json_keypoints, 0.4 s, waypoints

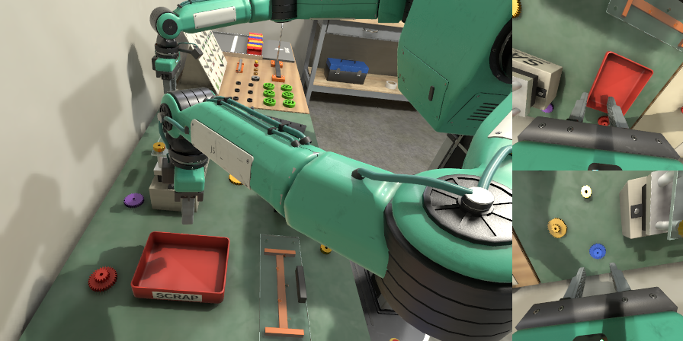R 767 -223 135, 1 0 -100, 0 100 0, 46. L 618 255 124, 6 3 -100, -21 98 2, 37. Base. Camera 519 657 552, -5 -79 -62, -99 -2 10
{"right": {"points": [766.7, -223.5, 254.6, 767.6, -256.2, 134.5, 767.4, -190.3, 134.6]}, "left": {"points": [610.5, 251.9, 243.8, 611.5, 283.4, 124.5, 623.6, 227.4, 123.6]}, "base": [0.0, 0.0, 0.000]}

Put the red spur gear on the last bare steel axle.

{"right": {"points": [766.5, -223.1, 254.8, 767.4, -255.9, 134.8, 767.2, -190.1, 134.8]}, "left": {"points": [727.5, 341.1, 220.6, 727.3, 372.4, 100.6, 728.8, 310.1, 100.6]}}
